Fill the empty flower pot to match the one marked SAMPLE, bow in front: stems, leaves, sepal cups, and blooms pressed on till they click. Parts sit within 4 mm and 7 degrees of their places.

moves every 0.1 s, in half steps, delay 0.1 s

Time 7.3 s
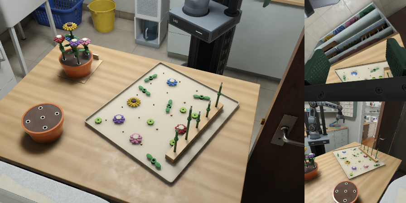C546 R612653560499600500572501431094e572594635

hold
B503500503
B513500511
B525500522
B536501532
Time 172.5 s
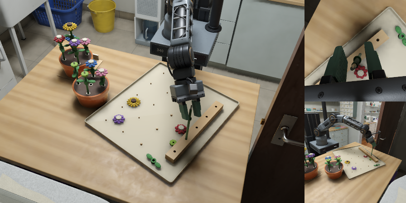C546 R531680414520579442406500467023e528624526

hold
hold
hold
hold
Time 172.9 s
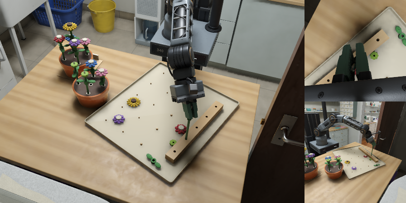C546 R531680414520579442406500467007e528624526

hold
R500474500
R496448503
R473434517500506500500
R446436532502510501500
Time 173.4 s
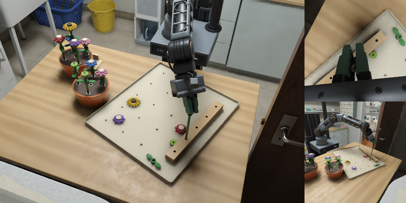C546 R529671415519579442405500469007e527621528

R427442547500514500500
R417454552500518500500
R411462554500520500500
R411466554502520501500
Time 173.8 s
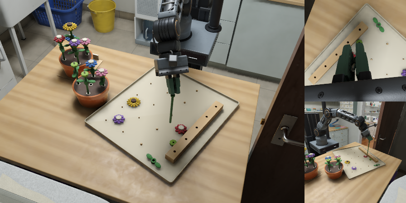C546 R511660426511579439402500481007e523611539

R410468556503520499500
R408468555500522500500
R408468555500524500500
R408466555502524501500
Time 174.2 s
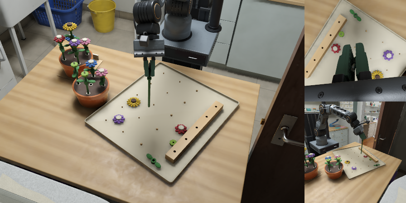C546 R491652438502579439400500498007e519605549

R410466556502522501500
R409468557500524500500
R409468557500524500500
R408466555500526500500
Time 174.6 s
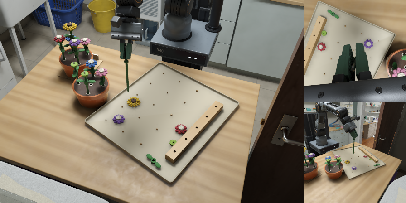C546 R471645451491579440401500515007e516601556

R408468555500526500500
R408470557502524501500
R408476557502524501500
R410486556500524500500
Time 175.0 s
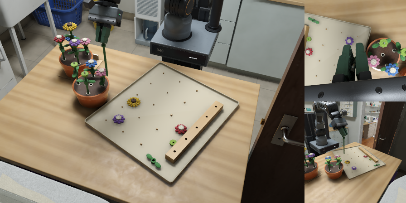C546 R451639464480579443406500534007e512601561

R417512552499524502500
R427542547501520503500
R456570526502512501500
R486584508
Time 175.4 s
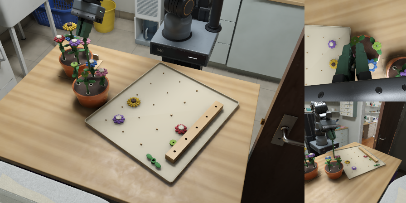C546 R437644473472579446411500546007e509601562

R500574500
R503552499
R502530501
R500516500
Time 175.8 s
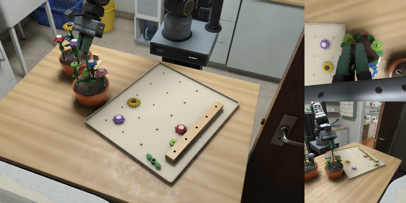C546 R436659473471579446412499547007e507602561

R500506500
R500502500
hold
hold
R500508500
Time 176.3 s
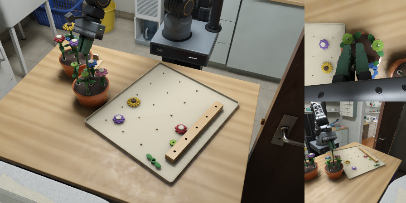C546 R436660473471579446412499547007e507602561

R502516501498500499500
R500518500
R500516500
hold
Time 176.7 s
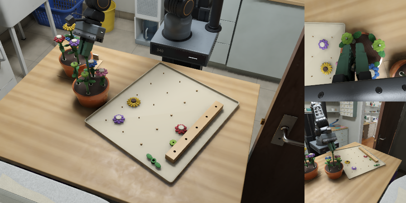C546 R436663473472579446412500547007e507602561

R500502500
hold
hold
R500516500
R500534500
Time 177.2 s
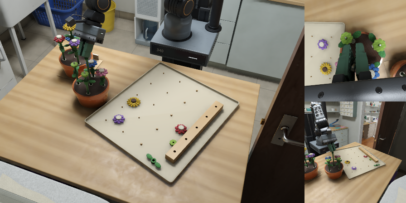C546 R436664473471579446412500547007e506603560

R500538500
R500532500
R502526501
R500518500500500500524
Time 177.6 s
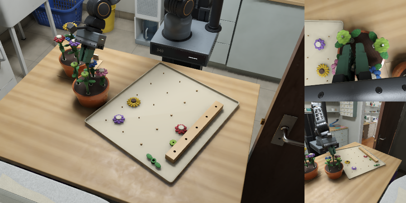C546 R436672473472579446412500547007e505604559

R500508500
hold
hold
hold
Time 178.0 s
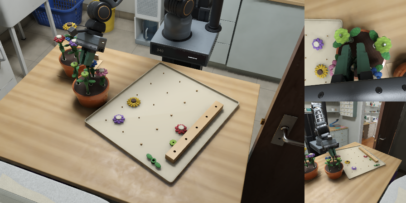C546 R436673473472579446412500547018e505604559

hold
hold
hold
hold
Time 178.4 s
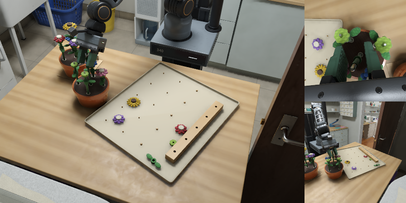C546 R436673473472579446412500547031e505604559

R500478500
R500452500
R503434499
R506432494
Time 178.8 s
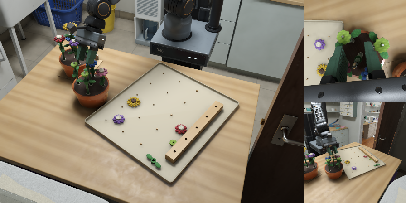C546 R436666474471579446412500547031e507602561

R524444470499492502500
R545464443495484504500
R558496427494482503500
R561520422489480503500
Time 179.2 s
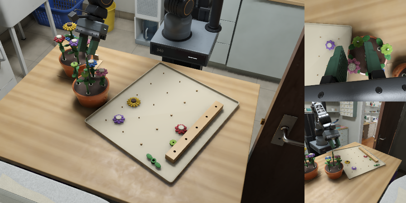C546 R443656465474577442408499540031e509603558

R562534424489478503500
R561542426489478503500
R561546426486480504500
R558548427485480503500
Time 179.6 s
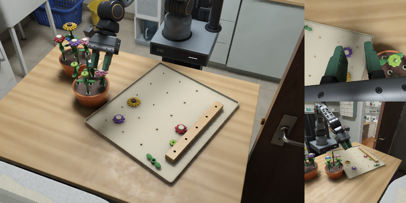C546 R455663450481573434404500527031e509606552

R557548429485480503500
R557548429483482502500
R557548429484482500500
R559548430486482501500
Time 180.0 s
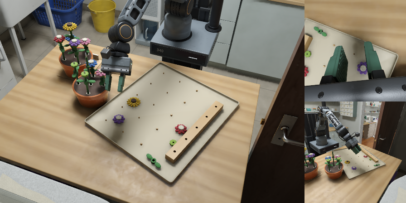C546 R470674432492563423401500511031e509614540

R557548429484482500500
R557548429484482500500
R557550429486482501500
R556550430487484500500
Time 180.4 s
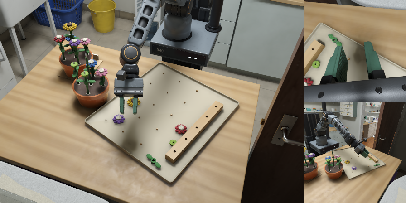C546 R482685416503554416400500497031e510626529

R556550430488486498500
R554550431489486499500
R550552438491488500500
R542550448494490499500
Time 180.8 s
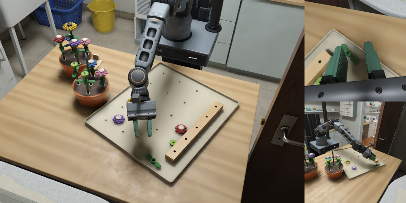C546 R495696401512548413401500486031e512643519

R530542462
R516534475498498499500
R507522488
R503514495
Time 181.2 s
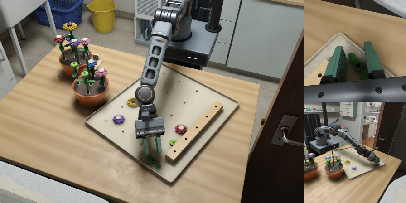C546 R501704394516546413402500482031e514653515

R501506498
hold
R498500499
R498500499500498500500
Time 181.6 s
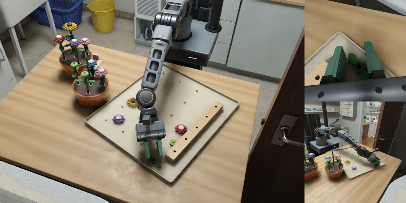C546 R501706393516546412402500482031e514656515

hold
hold
R501510503500500500469
R500518504
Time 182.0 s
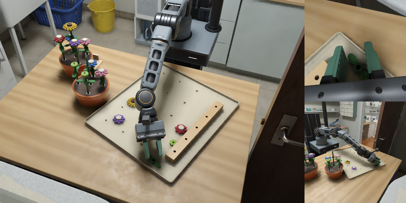C546 R501706393517546413402500481031e513656514

R499522502
R500518500
R500516500
R500516500
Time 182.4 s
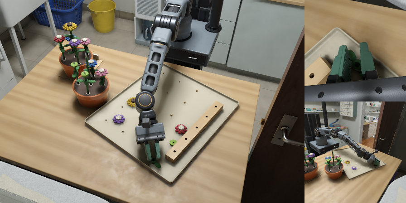C546 R501711394517546413402500481009e513659514

R498516504
R499516506
R500516512502502501500
R499514518
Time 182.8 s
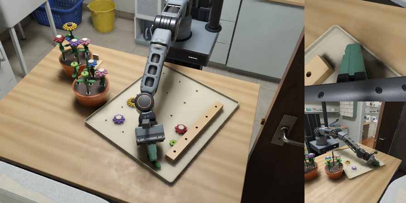C546 R501712394517545412402500481000e513658514

R498516524
R497516526
R498516529
R497516530
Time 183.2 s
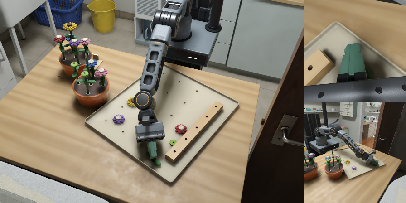C546 R500712398516544412402500482000e513652516

R497516530504502500500
R498514529
R499504522
R500494512
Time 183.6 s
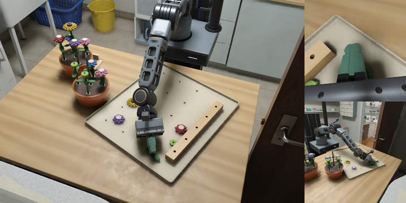C546 R500712403515544411401500483000e513646517

R501492503
hold
hold
hold
